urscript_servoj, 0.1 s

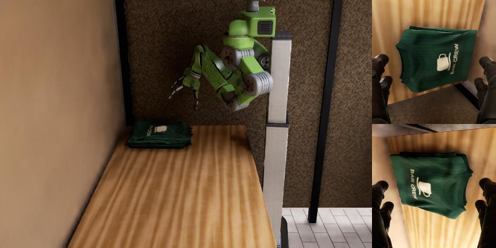R joints -5 -50 77 105 129 139 -56, 412 -158 1065, 41 7 -91, -90 -15 -41, 126, tips 18 -74 146, 18 74 147, -18 74 146, -18 -74 146. L joints -43 -52 90 88 35 -141 -83, 380 32 1065, 41 6 -91, 90 16 41, 126, tips 18 74 147, 18 -74 146, -18 -74 146, -18 74 146. Torso joints 770. Base. Camera -52 1963 1731, 20 -91 -37, -98 -20 -3
servoj([-0.0954, -0.8668, 1.3458, 1.8349, 2.2476, 2.4217, -0.9789]) # right
rq_move(0) # right
set_thumb([0.018, -0.074, 0.146]) # right
set_index([0.018, 0.074, 0.147]) # right
set_middle([-0.018, 0.074, 0.146]) # right
set_ring([-0.018, -0.074, 0.146]) # right
servoj([-0.7437, -0.9049, 1.5722, 1.5364, 0.6043, -2.4598, -1.4404]) # left
rq_move(0) # left
set_thumb([0.018, 0.074, 0.147]) # left
set_index([0.018, -0.074, 0.146]) # left
set_middle([-0.018, -0.074, 0.146]) # left
set_ring([-0.018, 0.074, 0.146]) # left
set_torso([0.770])
set_base([0.000, 0.000, 0.0000])

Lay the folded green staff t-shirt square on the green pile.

halt
